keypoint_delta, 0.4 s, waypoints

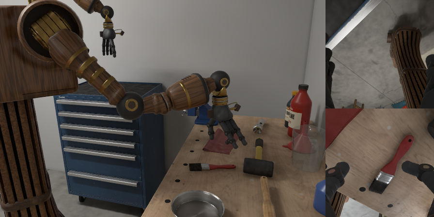R 215 439 969, 4 100 -5, 51 -6 -86, 72, tips 0 -53 145, 23 103 129, 0 37 138, -23 103 129. L -318 157 1634, 0 100 0, 45 0 -89, 126, tips 0 76 145, 23 -74 147, 0 -74 147, -23 -74 147. Camera 534, -1 30 95, 100 3 0

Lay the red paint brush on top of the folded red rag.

R491509470523498490467504515t500515490i500500500m500491492r500500500 L500500500500500500500500500
